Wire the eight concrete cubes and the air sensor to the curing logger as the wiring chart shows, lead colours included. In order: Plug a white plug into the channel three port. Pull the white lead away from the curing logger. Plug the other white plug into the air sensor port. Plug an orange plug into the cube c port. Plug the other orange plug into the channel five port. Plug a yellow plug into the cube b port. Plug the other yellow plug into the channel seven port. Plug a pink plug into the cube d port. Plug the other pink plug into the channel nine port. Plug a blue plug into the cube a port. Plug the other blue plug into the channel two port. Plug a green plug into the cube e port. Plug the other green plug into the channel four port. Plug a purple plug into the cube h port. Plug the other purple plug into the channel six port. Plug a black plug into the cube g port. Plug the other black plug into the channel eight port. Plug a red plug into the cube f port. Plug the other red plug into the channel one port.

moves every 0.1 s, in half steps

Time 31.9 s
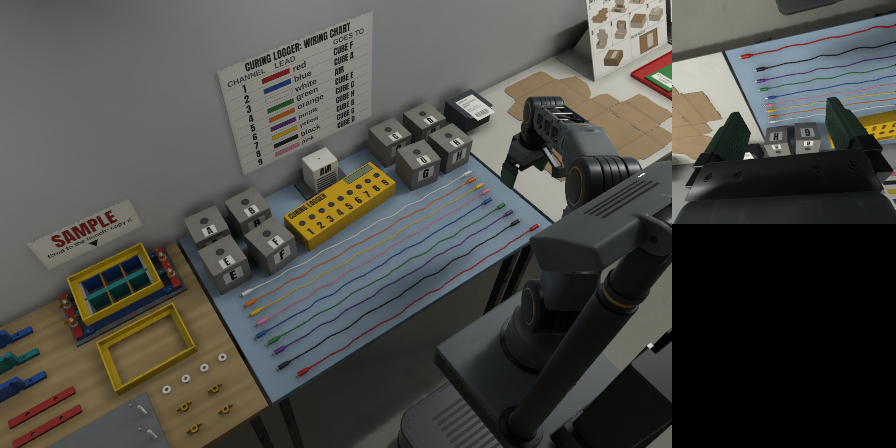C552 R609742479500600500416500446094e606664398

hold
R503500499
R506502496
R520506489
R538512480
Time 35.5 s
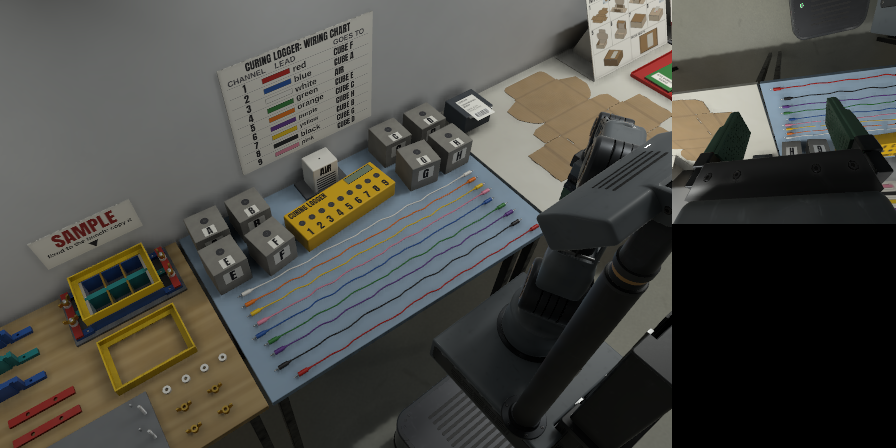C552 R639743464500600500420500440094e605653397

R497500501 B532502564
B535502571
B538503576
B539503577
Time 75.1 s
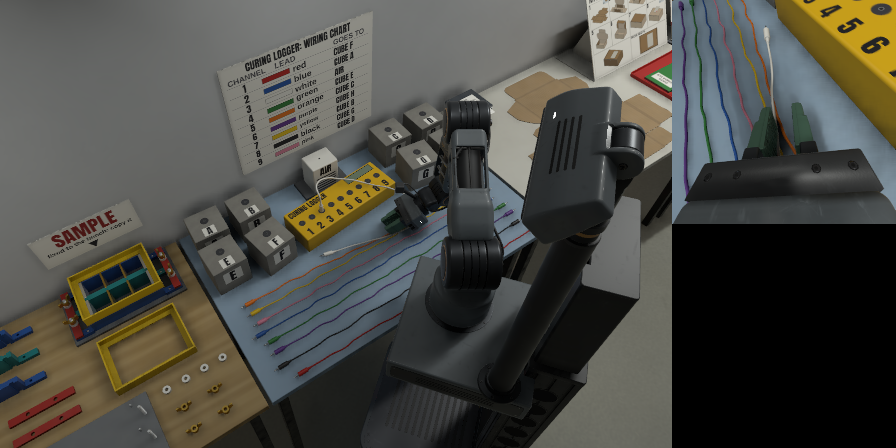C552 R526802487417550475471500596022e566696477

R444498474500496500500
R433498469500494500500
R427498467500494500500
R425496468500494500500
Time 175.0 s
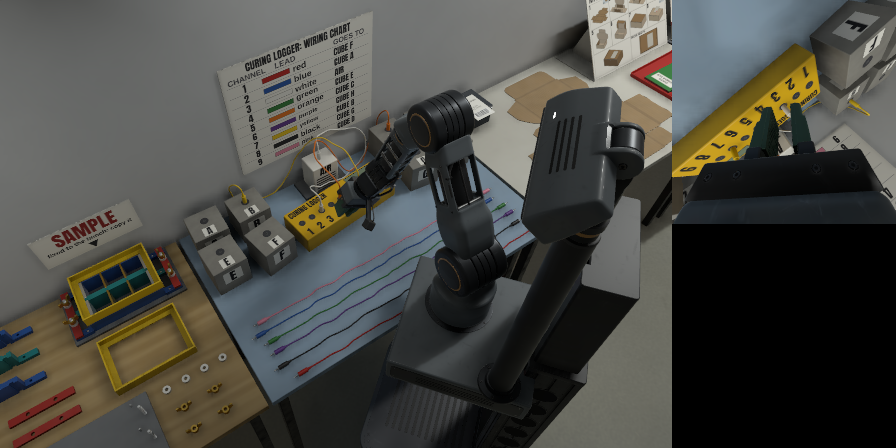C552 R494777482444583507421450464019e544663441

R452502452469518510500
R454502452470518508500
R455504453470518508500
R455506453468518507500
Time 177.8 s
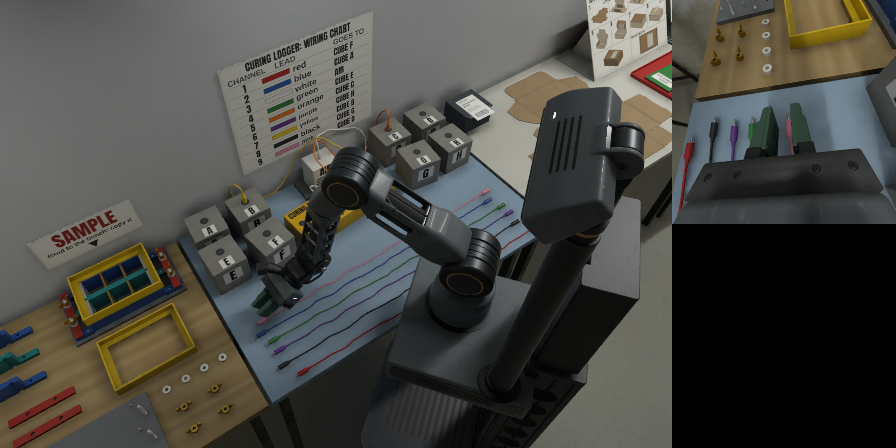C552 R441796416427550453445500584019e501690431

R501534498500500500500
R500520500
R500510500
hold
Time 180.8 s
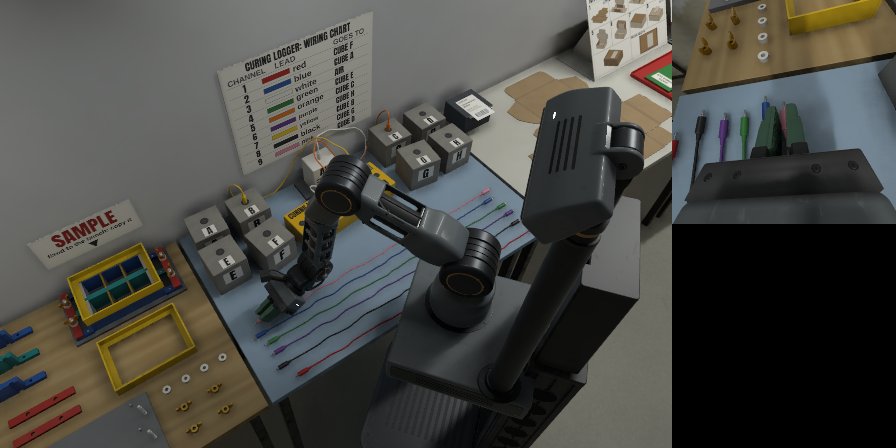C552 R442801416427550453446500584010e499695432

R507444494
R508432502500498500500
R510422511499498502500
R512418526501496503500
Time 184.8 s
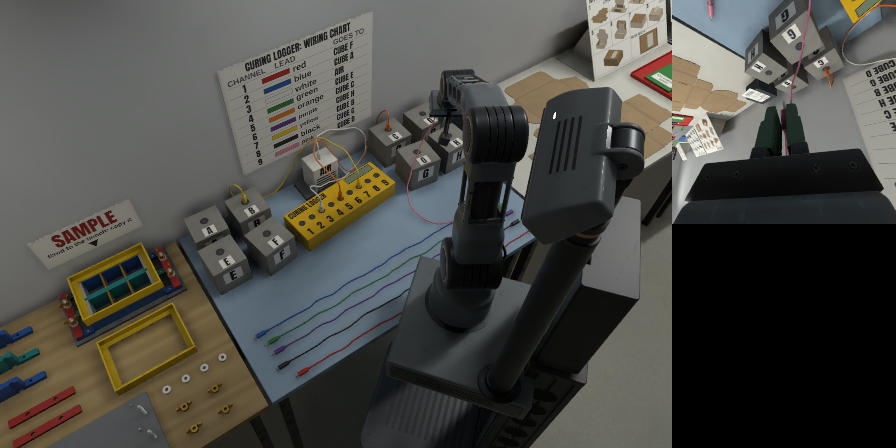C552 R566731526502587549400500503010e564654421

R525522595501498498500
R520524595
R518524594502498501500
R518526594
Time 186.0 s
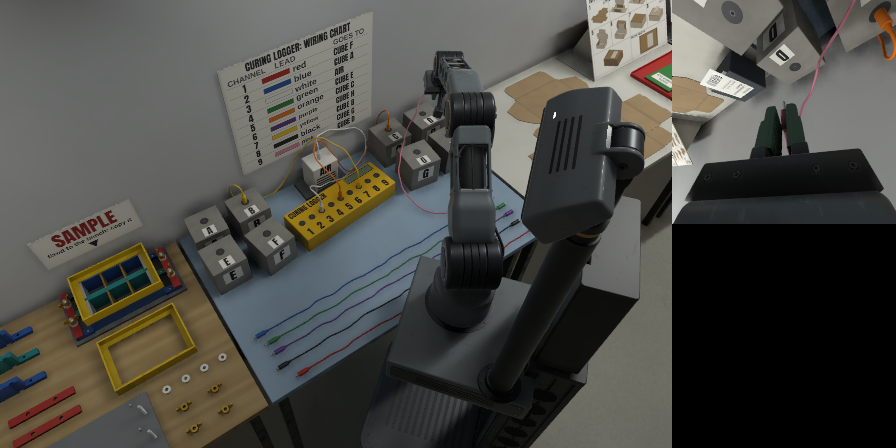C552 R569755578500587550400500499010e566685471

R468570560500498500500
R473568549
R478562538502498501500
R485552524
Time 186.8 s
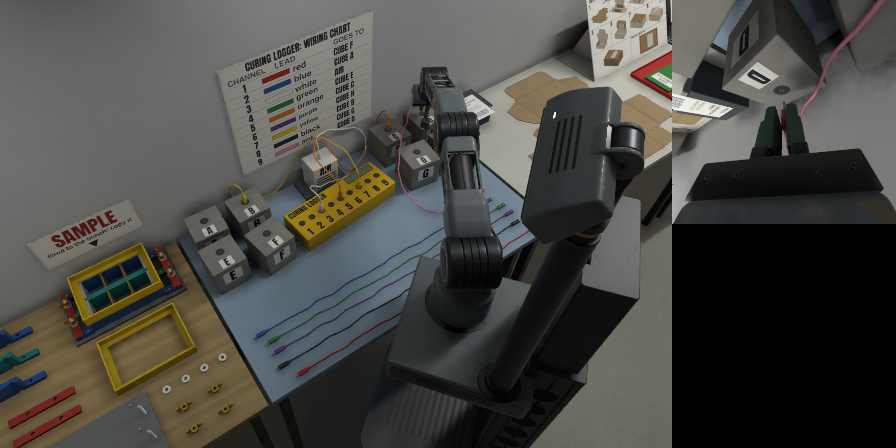C552 R563774589499587550400500498010e564708482

hold
hold
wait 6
R500502500
R500504500
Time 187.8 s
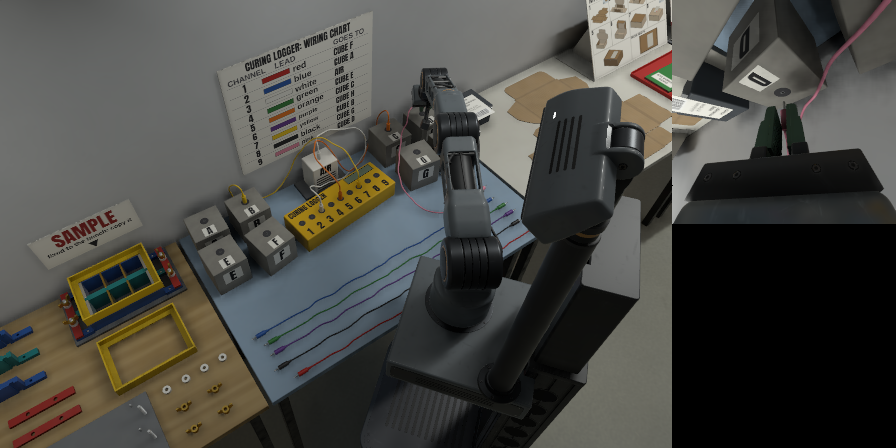C552 R563775589499587550400500498010e564709482

R500506500501500498500
R501508498
R499512497501500498500
R501512498
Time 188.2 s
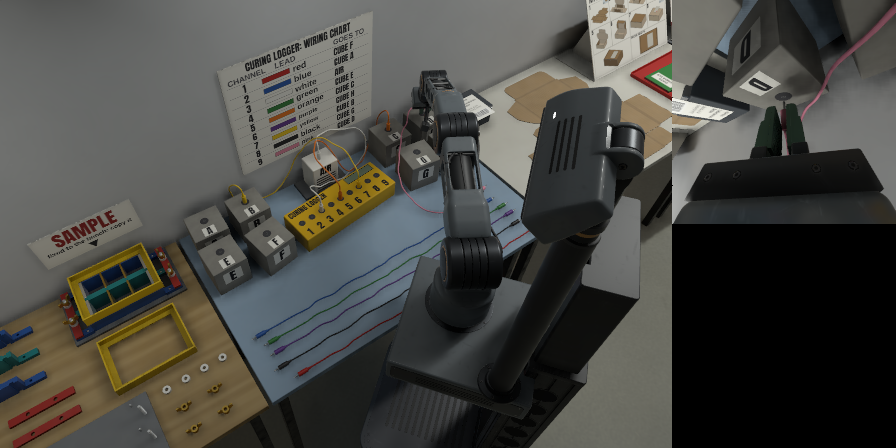C552 R564777589500586550400501498010e564709482

R500512500
R500512500
R500510500
R500508500
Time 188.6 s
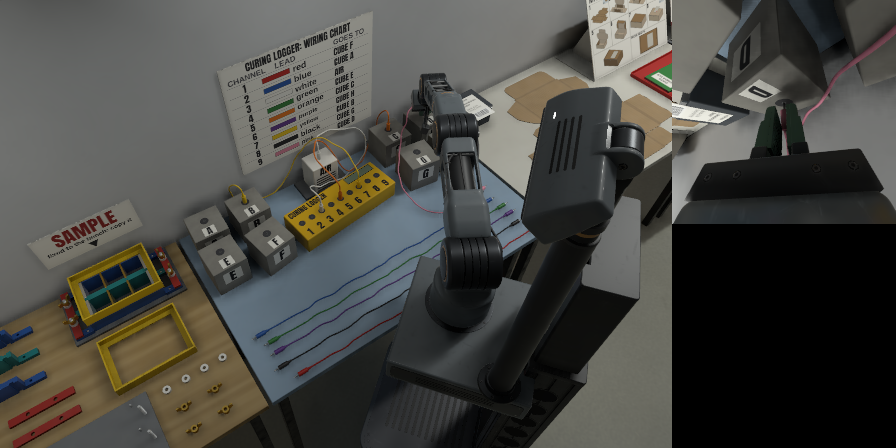C552 R563779589500586551400501498010e564710483

R500508500
R500508500500500500500
hold
hold
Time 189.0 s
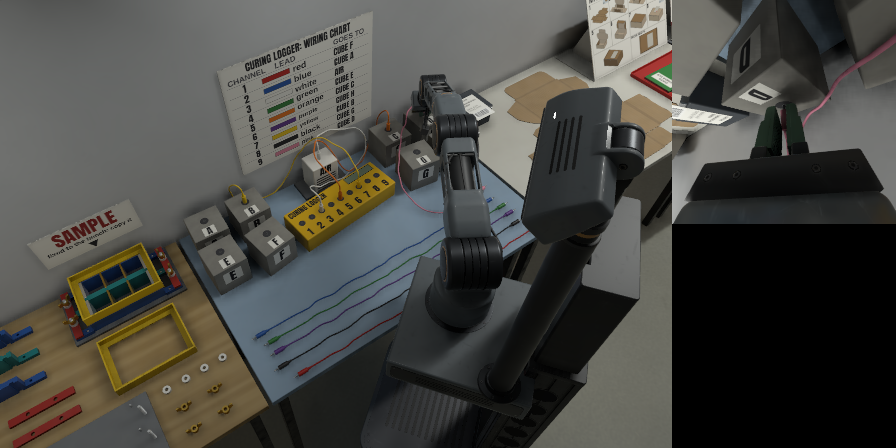C552 R563780589500586551400501498010e563710483

hold
hold
hold
hold
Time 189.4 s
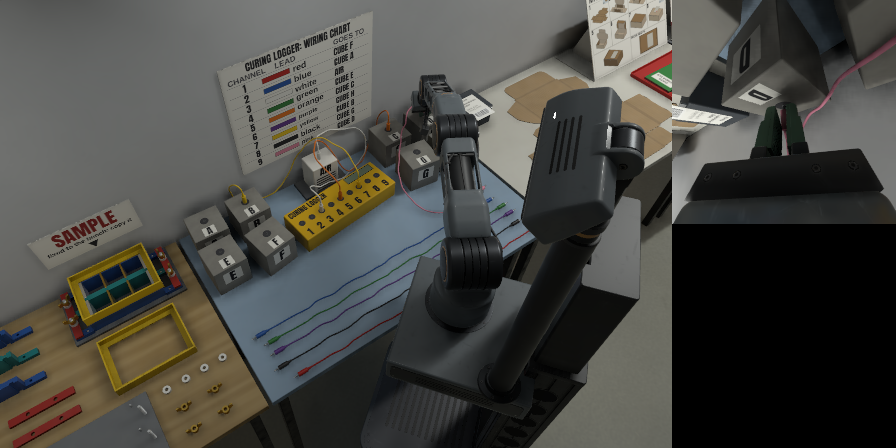C552 R563780589500586551400501498010e564710483

R500504500
R500508500
R500512500
R500516500
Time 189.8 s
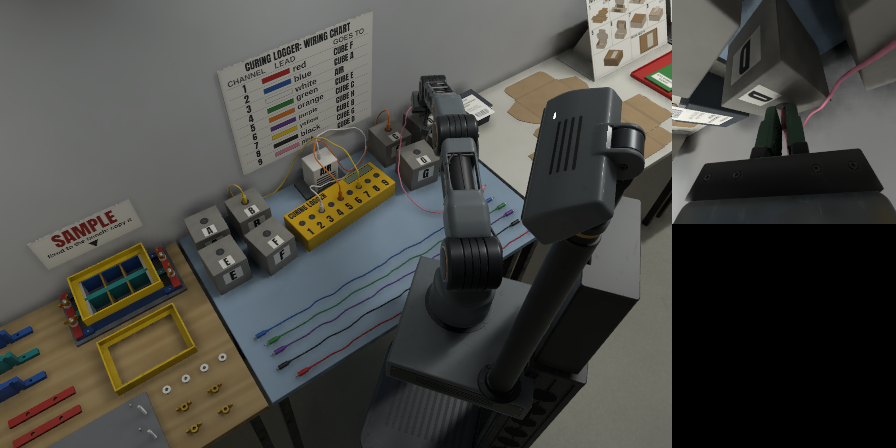C552 R563780589500586551400501498010e563710483

R500520500
R500522500
R501524498
R501520498
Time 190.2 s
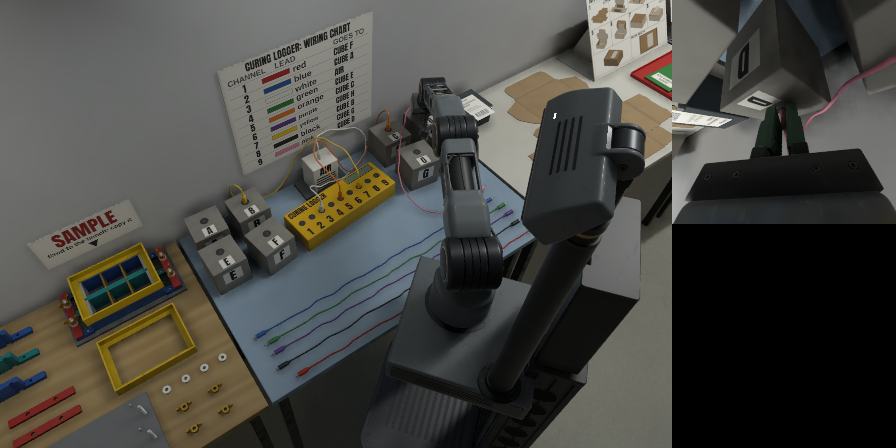C552 R563781589500585552400501498010e563711483

R501520498
hold
hold
hold
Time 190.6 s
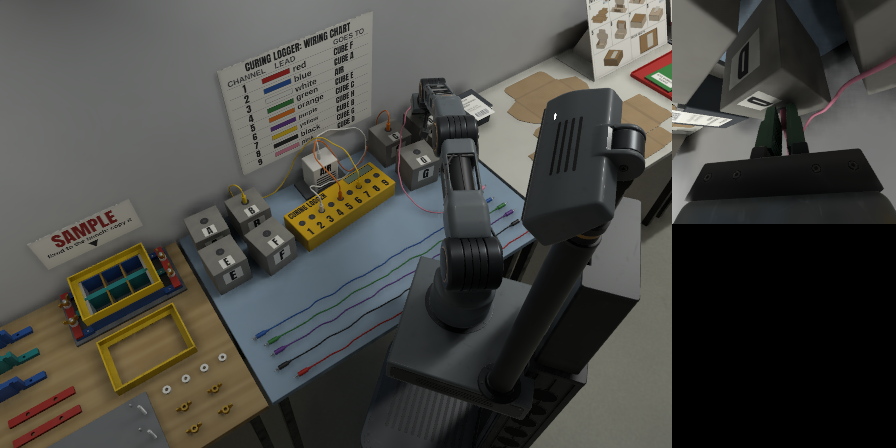C552 R563781589500585553400501498010e563711483

hold
R501514498
R501510498
R501506498
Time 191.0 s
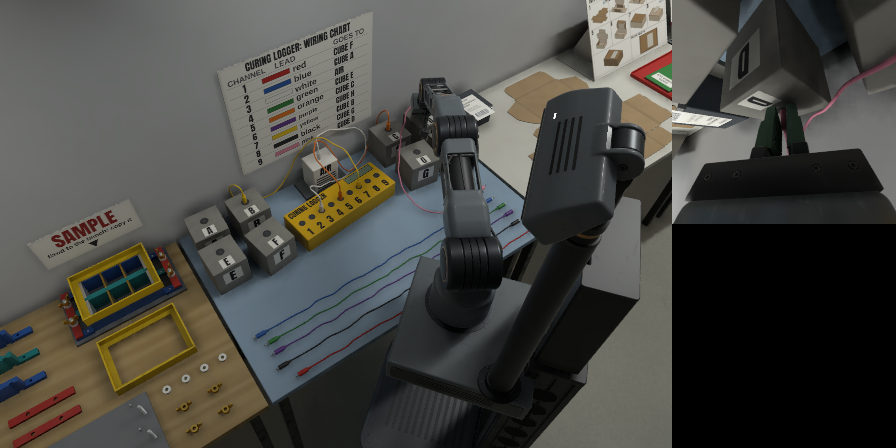C552 R563781589500585552400501498010e564711483

R501502498
R501500498
hold
R501498498
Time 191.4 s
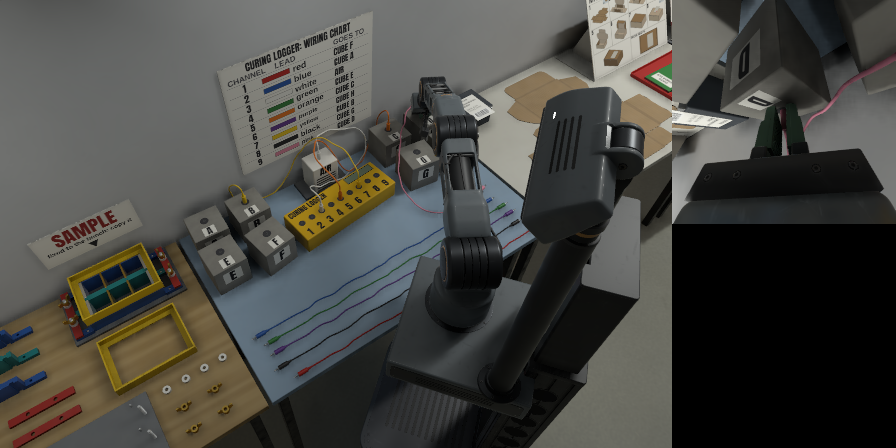C552 R563781589500586551400501498010e564711483

hold
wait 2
R500500500500500500514
R500502500500500500509
hold
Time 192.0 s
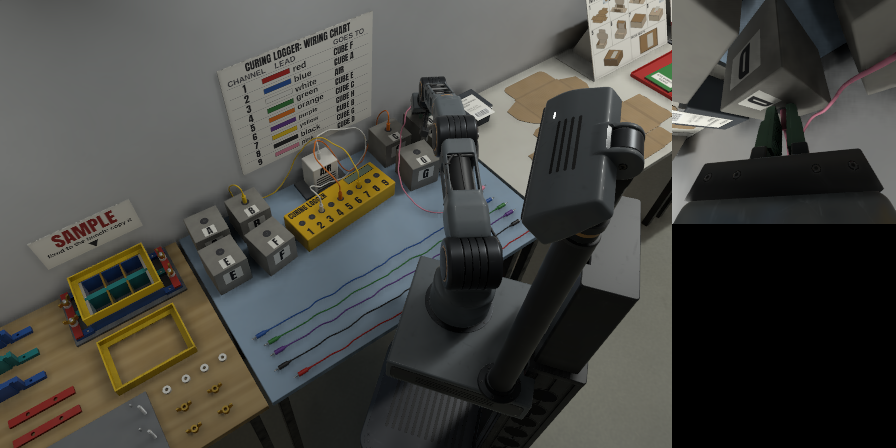C552 R563781589500586551400501498011e564711483

hold
hold
R498498499
hold
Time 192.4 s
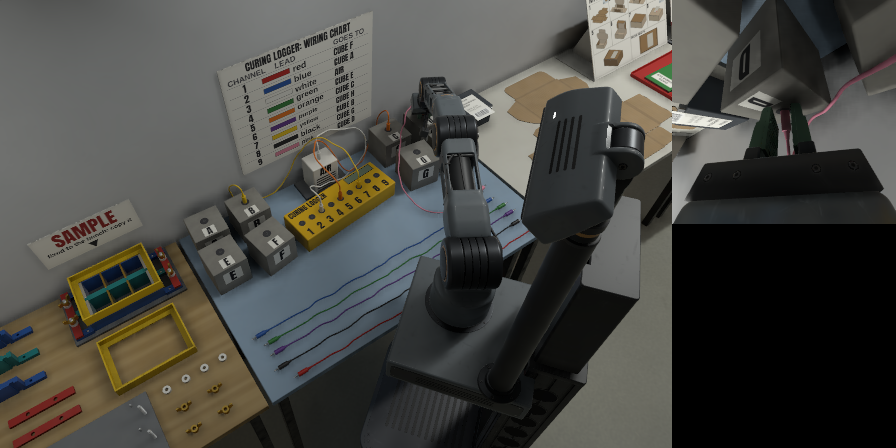C552 R563782589500586551400501498019e564711483

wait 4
R503500499
hold
hold
R502500501
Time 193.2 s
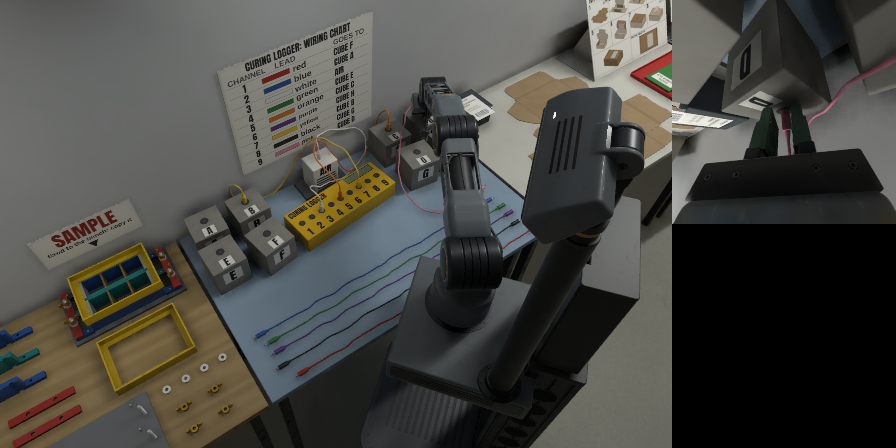C552 R564782589500586551400501498019e564711483

hold
hold
R498498499
R499496497
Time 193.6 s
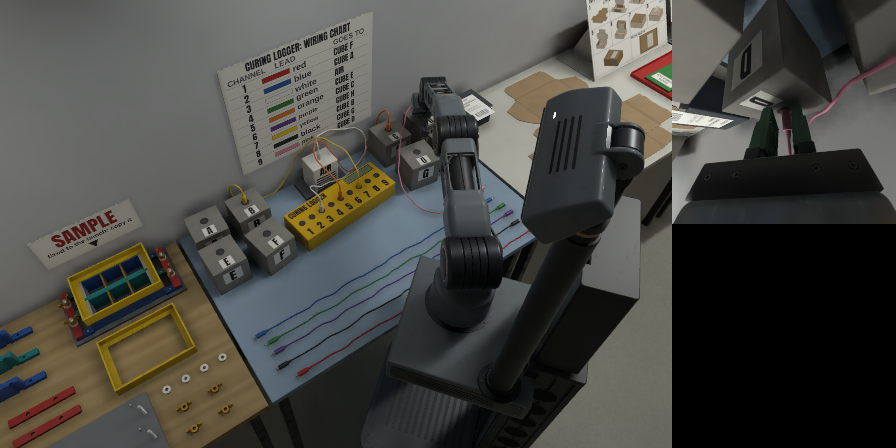C552 R564781589500586551400501498019e564711483

R499488493
R501480489
R500468480
R501458470
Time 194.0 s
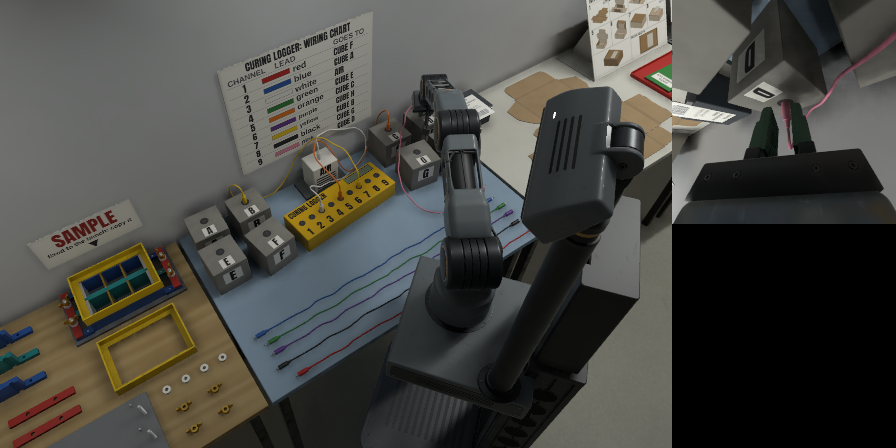C552 R564776585500586551400501498019e564705481

R500450456
R502450444499498497500
R509458438497496492500
R515468439494492489500
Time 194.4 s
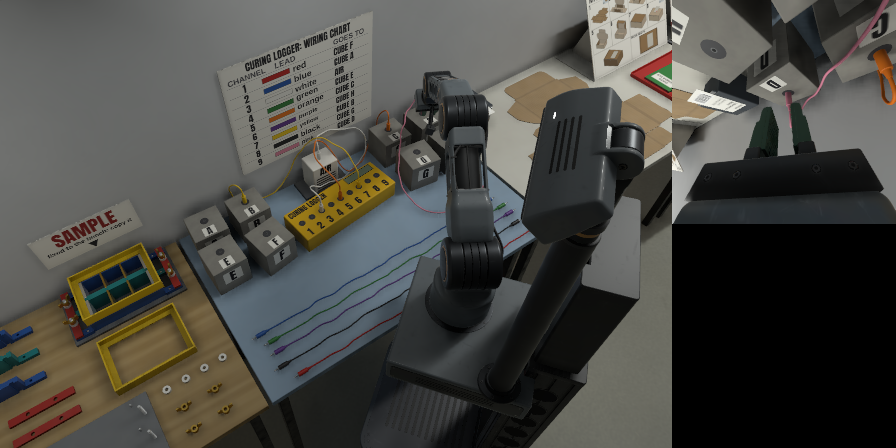C552 R565767574502586550400505496019e564689473

R522484446492488483500
R532496455491486476500
R536504464488484473500
R537506468487482470500
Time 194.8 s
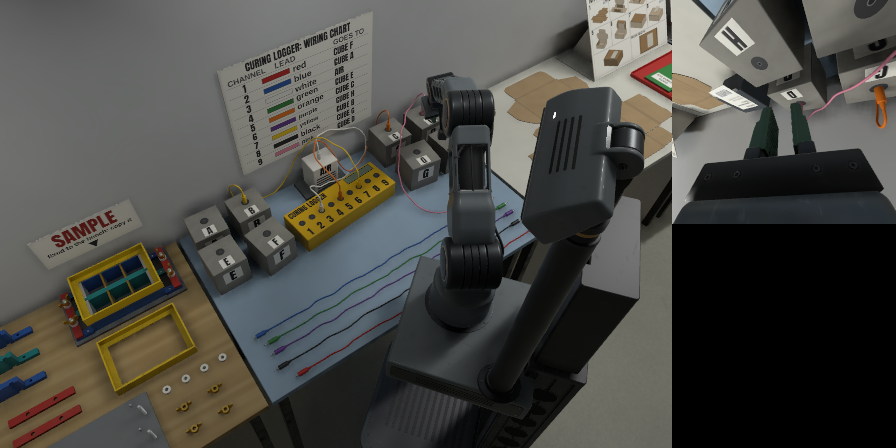C552 R571766565512589545403521484019e564681468

R538508469487482470500
R538508469487482470500
R538508469487482472500
R538508469487482472500
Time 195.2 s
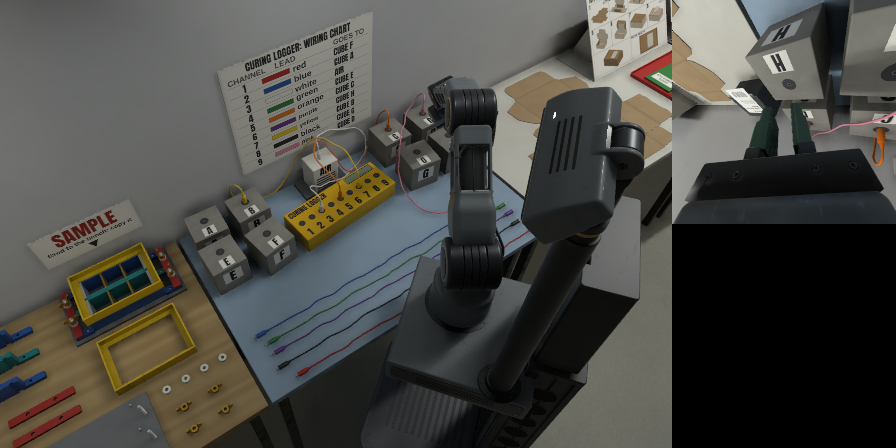C552 R579767558525589539413538469019e565679466

R538506469487482472500
R538506471487482472500
R538506471487482472500
R537504473487480472500
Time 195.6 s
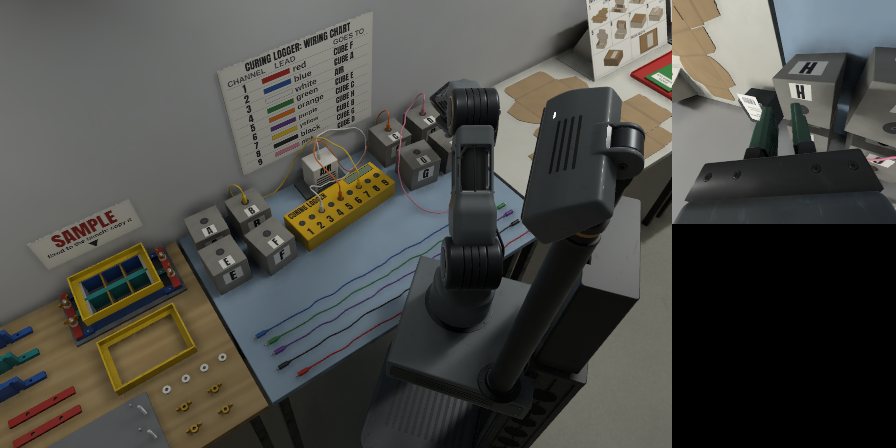C552 R587769552537586535427551453019e566678465

R536504475487480472500
R534504474485482471500
R531504475485482471500
R531504477486480474500
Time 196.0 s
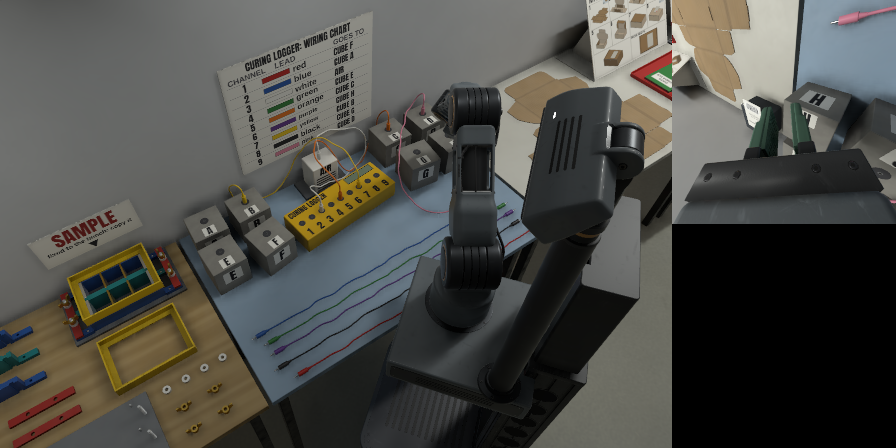C552 R594770546550581532446558438019e566677464

R531504477486480474500
R530504478486480474500
R527504479486480474500
R525504479485478475500
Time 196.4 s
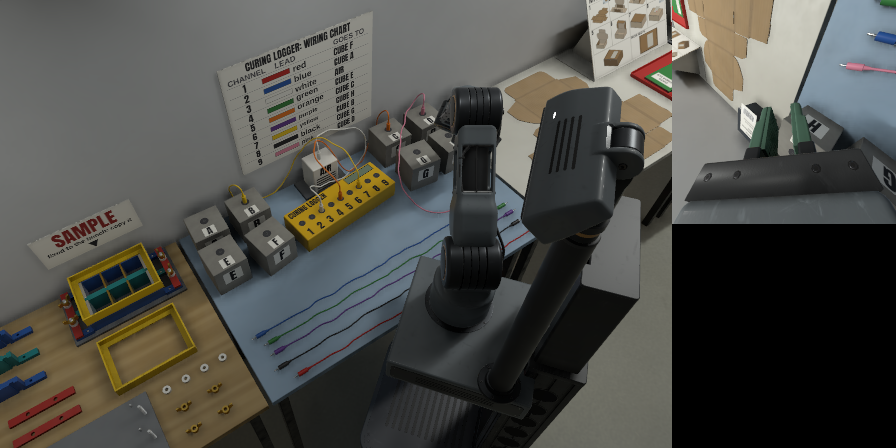C552 R600770542560574532468558425019e567677463

R524504480485478475500
R524506482485478475500
R521506483485478475500
R518506484485478475500
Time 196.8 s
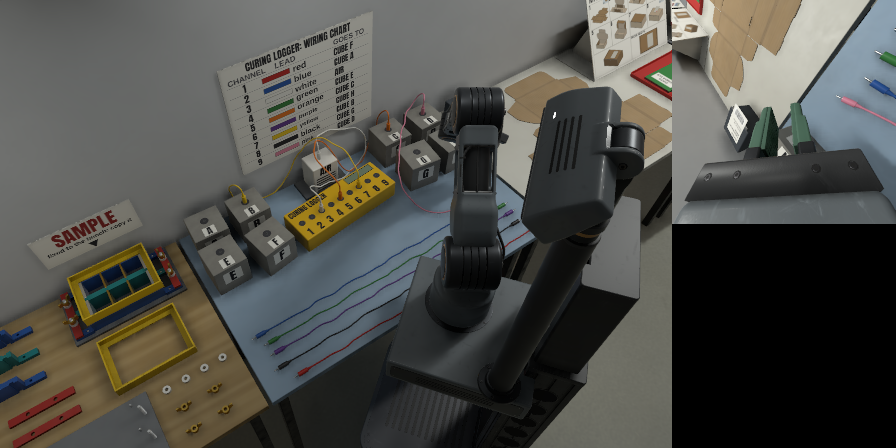C552 R605772538566566535491553416019e568676463

R516508485485478475500
R513510486484476477500
R513508486484476477500
R510508487486476478500
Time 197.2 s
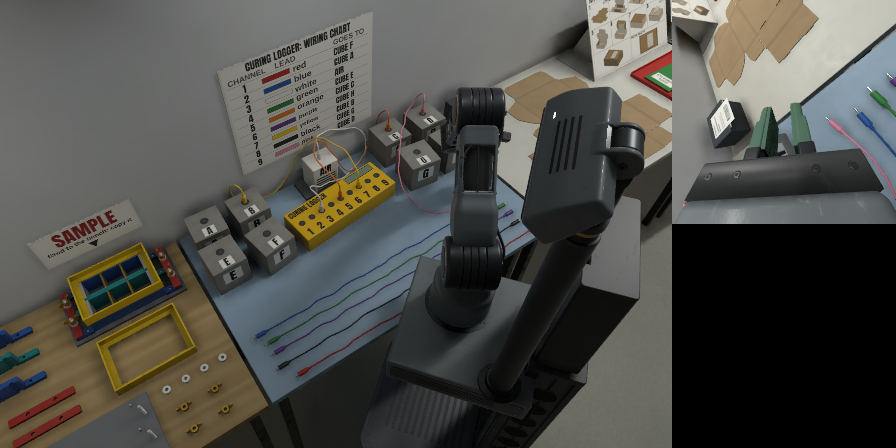C552 R608773535571559539515542410019e568677464

R508512488486476478500
R505514489485474480500
R501516487485474480500
R499516488485474480500
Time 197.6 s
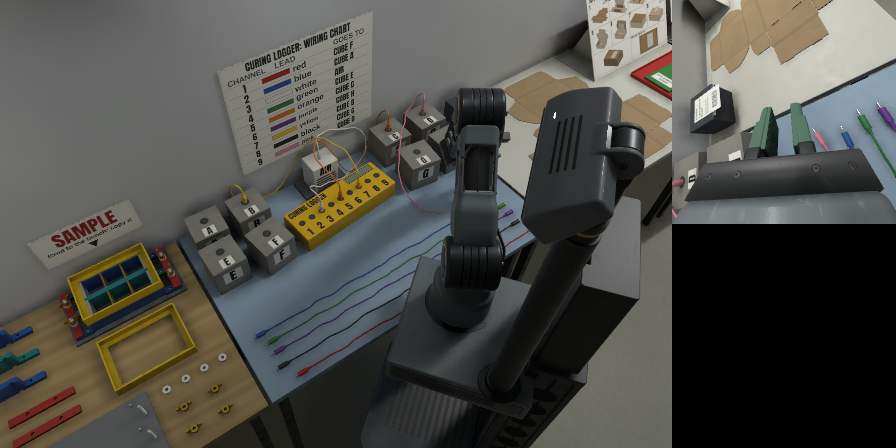C552 R609776533571553547537528412019e569678464

R496518489484472482500
R494520489485472484500
R492522488485472484500
R491526487485472484500
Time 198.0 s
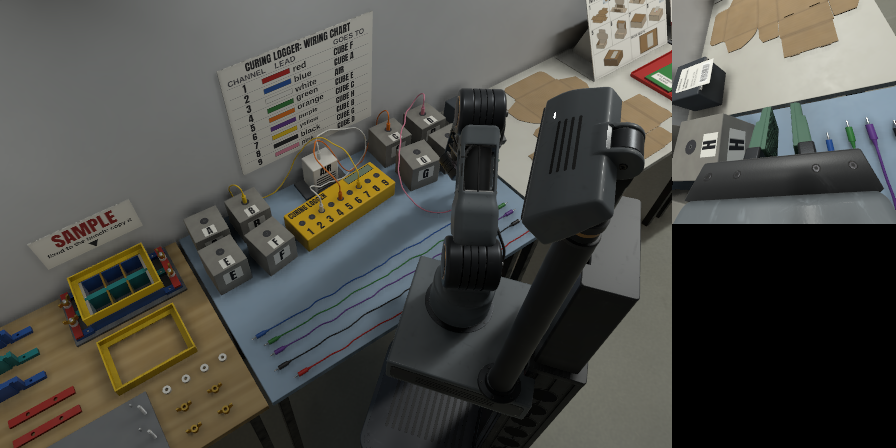C552 R607781530567550555557513419019e570679466

R488528488487474485500
R488532488488476488500
R489540491491480491500
R494546495494486495500
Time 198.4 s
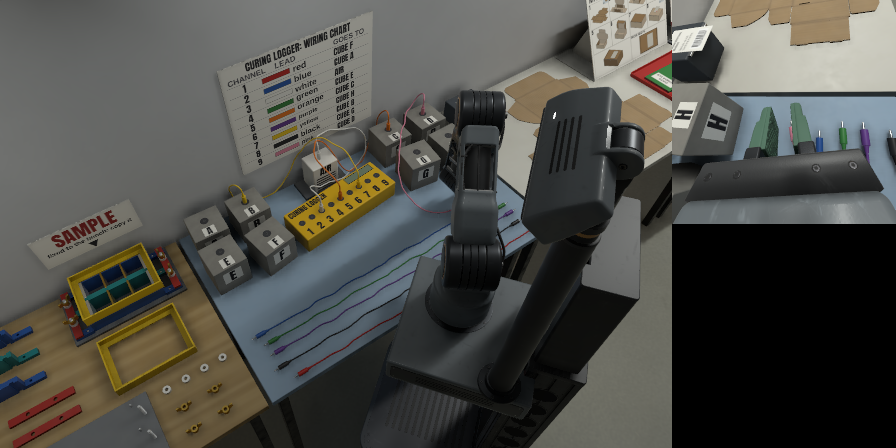C552 R605788528561550561570502429019e571683468

R495552496495492496500
R498552499
R498544499
R500532500
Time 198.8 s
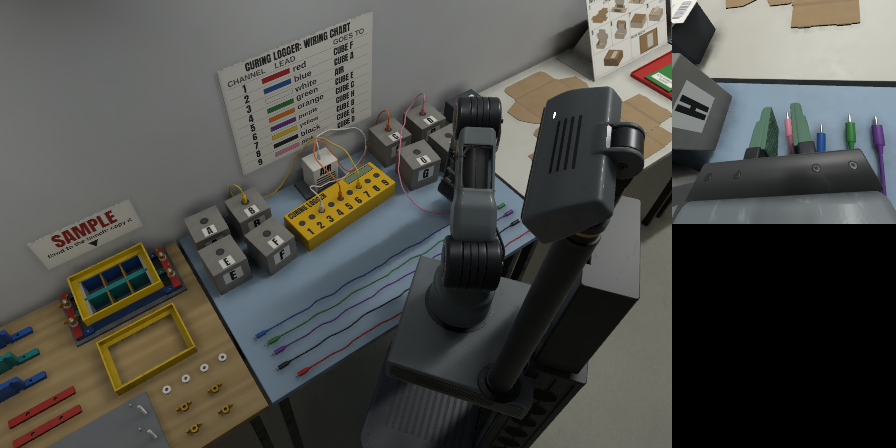C552 R604798528561550562572500430019e572691474

R501520498
R501512498
hold
hold
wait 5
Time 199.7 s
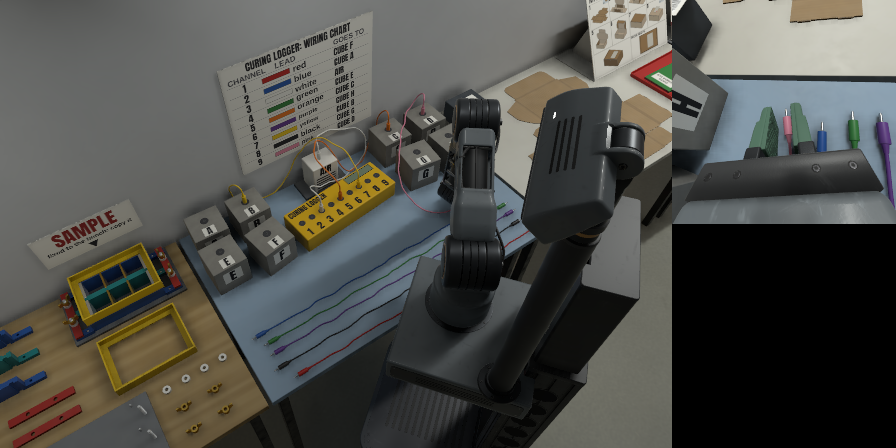C552 R605800528561550562572500430019e572693475

hold
R500502500
R500504500
R498510499
R496514498
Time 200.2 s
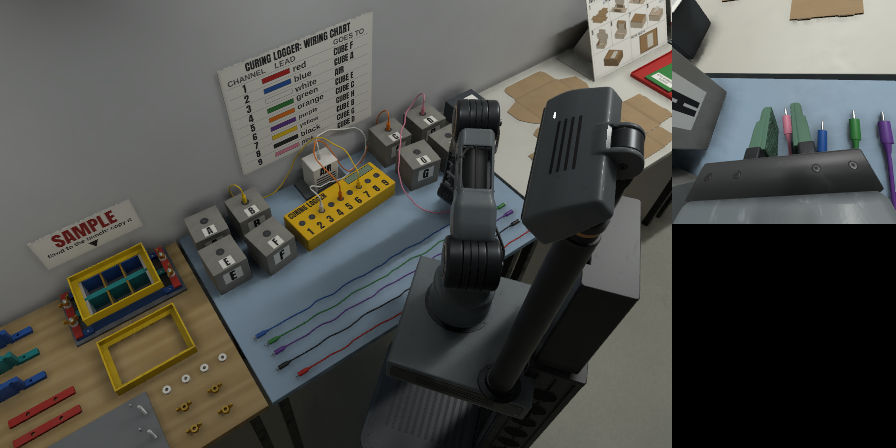C552 R604802527561550562572500430019e572694476

R498516499
R500514500
R500514500
R498510499
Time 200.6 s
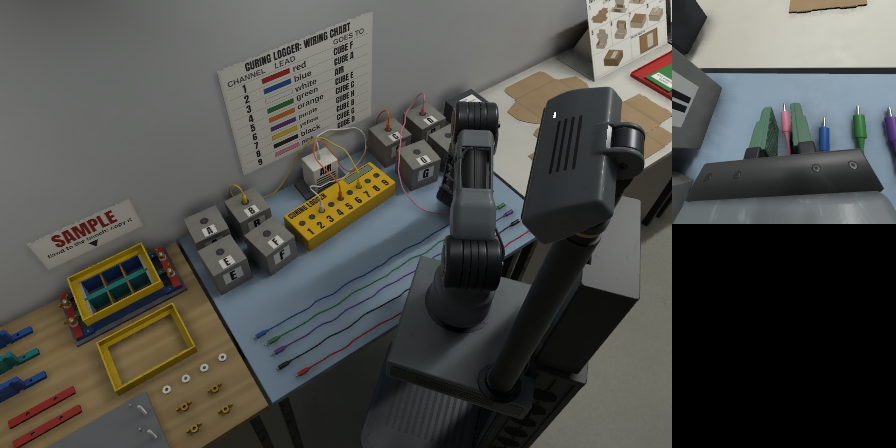C552 R604805527561550562572500430019e572697477

R498506499
hold
hold
R500500500500500500481
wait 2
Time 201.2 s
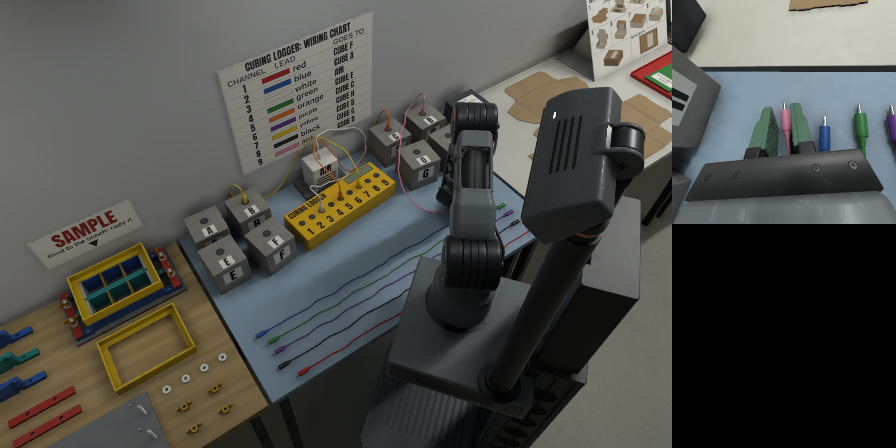C552 R604805527561550562572500430018e572698478

hold
hold
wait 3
R500498500
R501494498
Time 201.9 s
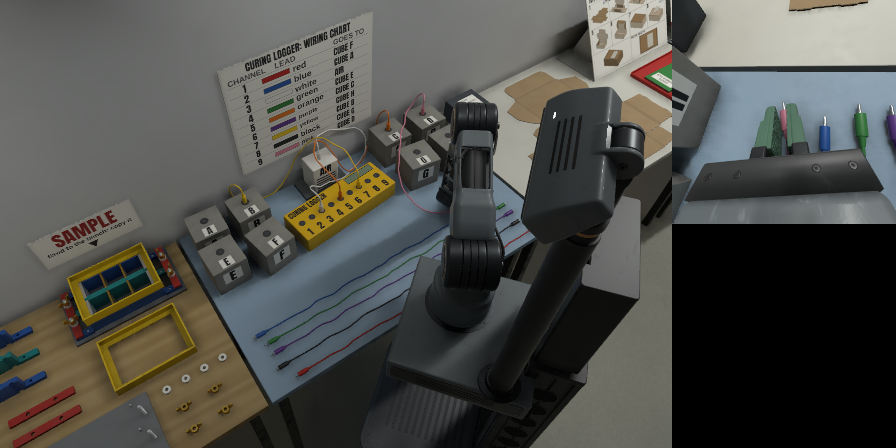C552 R604805527561550562572500430011e572698478

R503482497
R504470495
R507454494
R508440493500502500500
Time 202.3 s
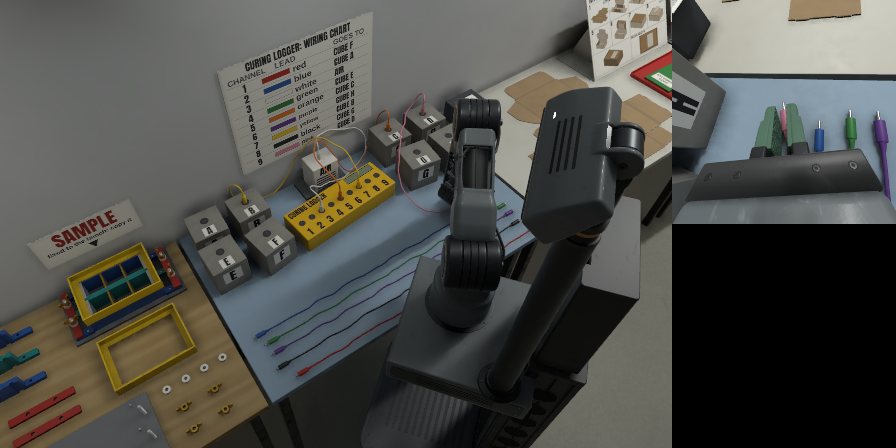C552 R605799526561550562572500430011e572692475

R511426494502506501500
R514418498502510501500
R515416500504516502500
R517416501506522505500
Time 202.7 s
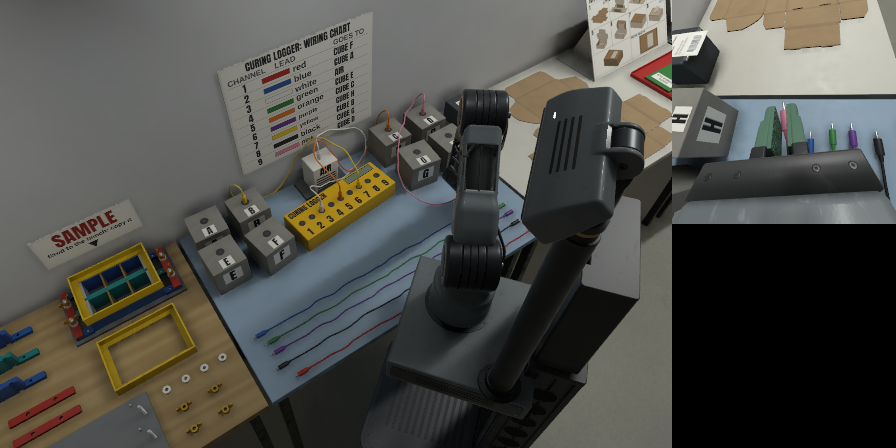C552 R608783526564550558567501425011e572679465

R519420498509526509500
R518426495511528509500
R515438491512528512500
R513446491511530514500
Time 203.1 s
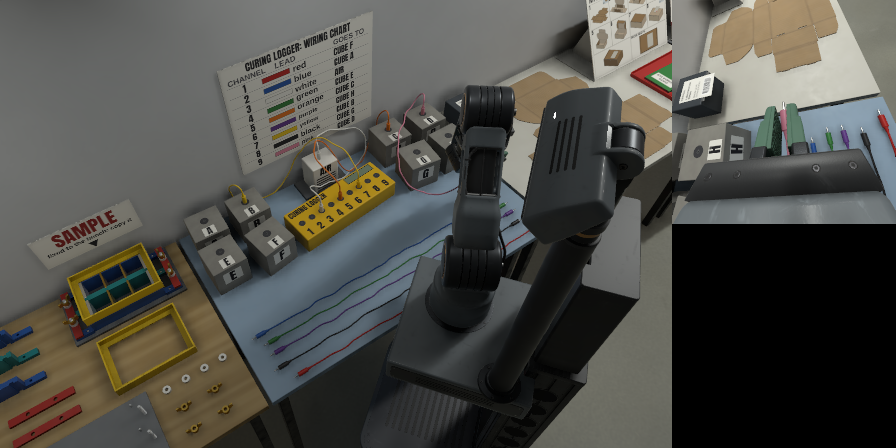C552 R611767525571550549551512415011e570670456

R512452488512530517500
R508458488512528517500
R504464486512528517500
R501468487513528519500
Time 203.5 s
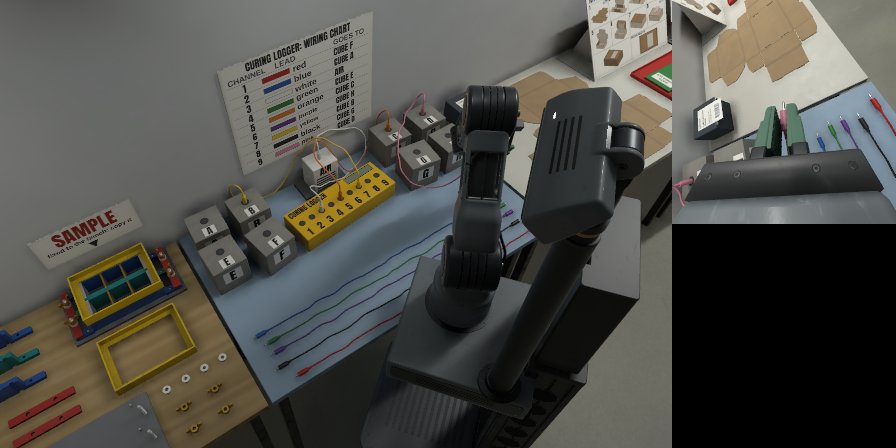C552 R613758522574555539529525408011e569665449

R499472488513526519500
R498474490513526519500
R493476490513526519500
R491476491512524521500
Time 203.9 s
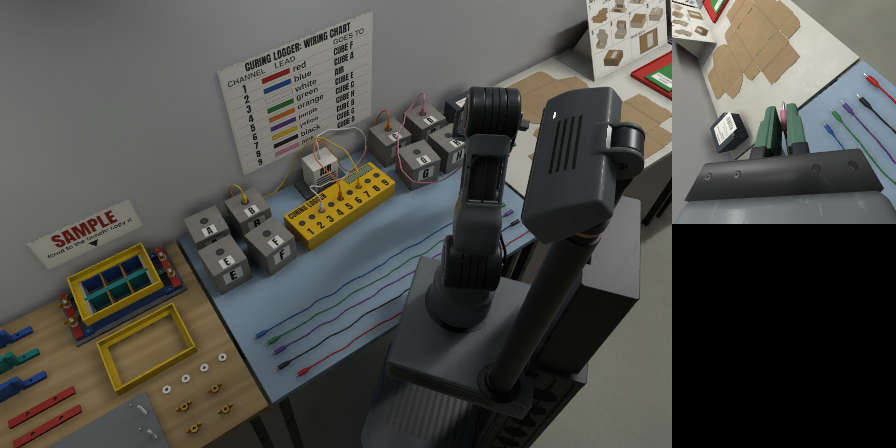C552 R612753520572562530507537407011e569662444

R488478492512524521500
R488480492514524522500
R485482493514524522500
R485482495513522524500
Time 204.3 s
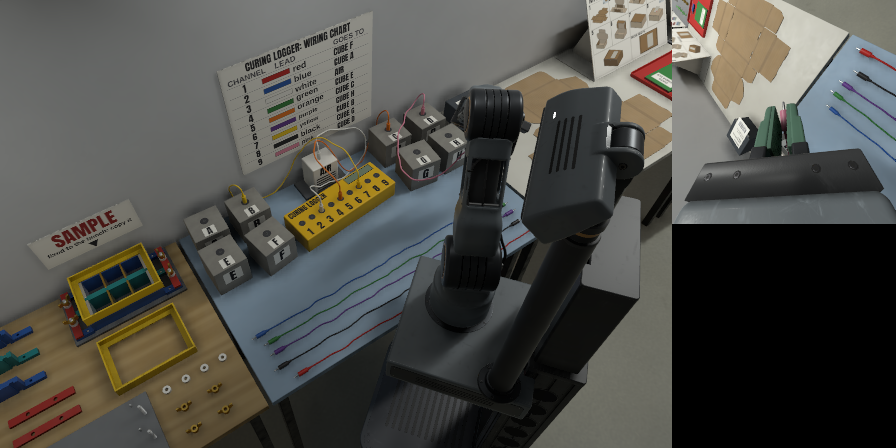C552 R610748518566571525484546412011e568660440

R482482496513522524500
R481482498513522524500
R478482499512522526500
R478480501512520526500
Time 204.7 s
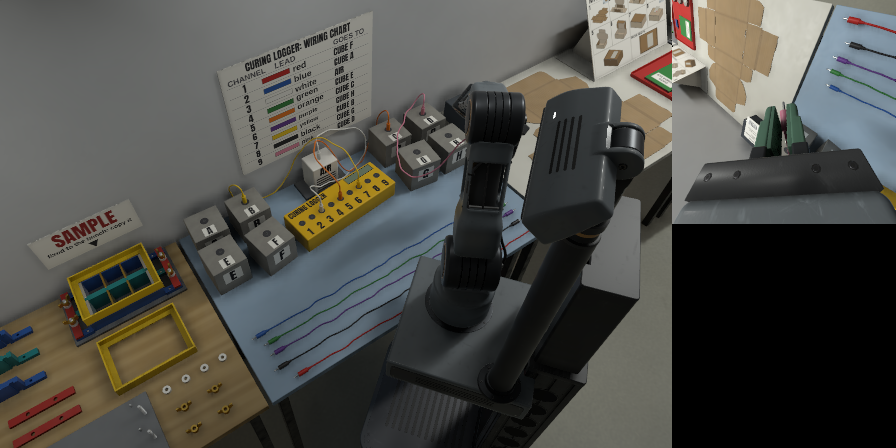C552 R606745518557579522462549422011e568658436

R475480502512520526500
R472482503515520525500
R472480505514520526500
R471478506514520526500
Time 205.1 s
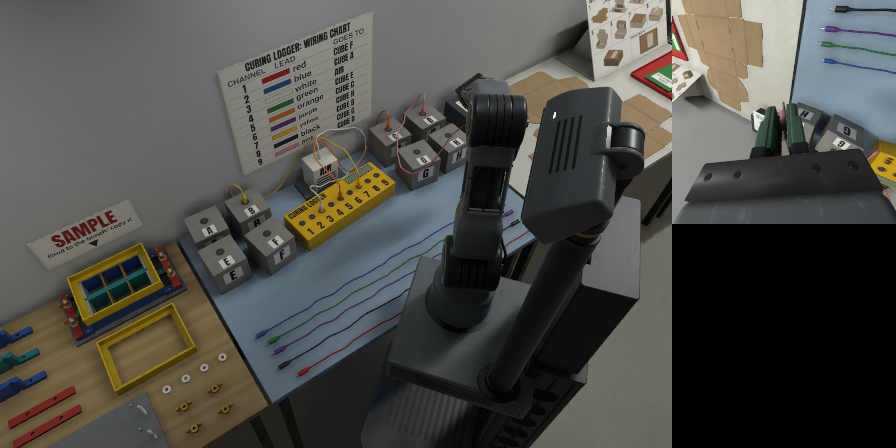C552 R600740518545586524443548434011e567657432

R469476506513518528500
R466478507513518528500
R467476509513516528500
R466474511513516528500
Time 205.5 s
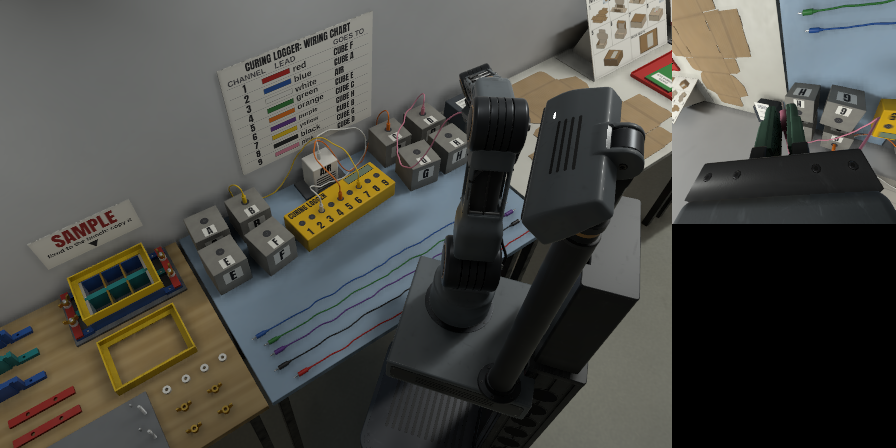C552 R593735520530591528426541447011e567656429

R466472511513516528500
R466470511513516528500
R466468513513516528500
R465466515513514530500
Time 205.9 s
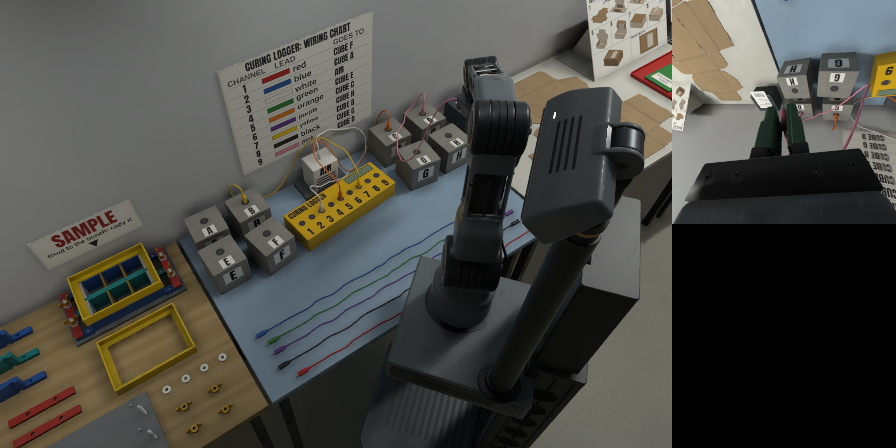C552 R586729522515593534413529460011e566655426

R465464515513512530500
R465462515513512530500
R462460516513512530500
R459460517512510527500
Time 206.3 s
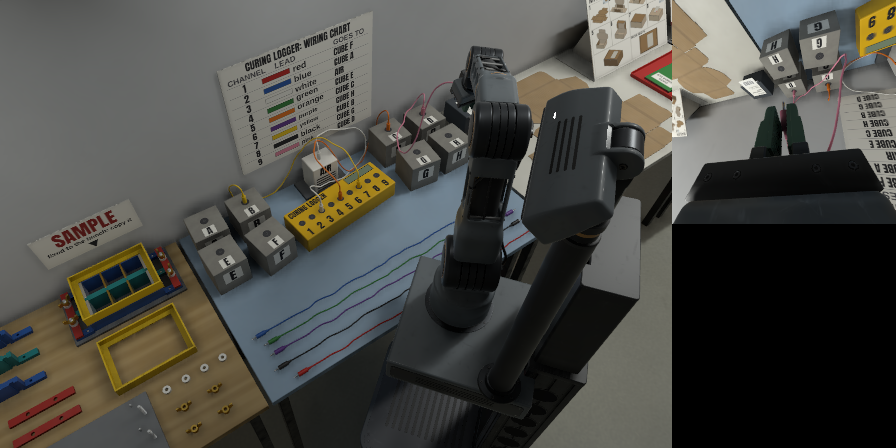C552 R578721525499591542405512471011e566654423

R450460519511504525500
R440460521509496519500
R428460522505486513500
R420462525501480507500
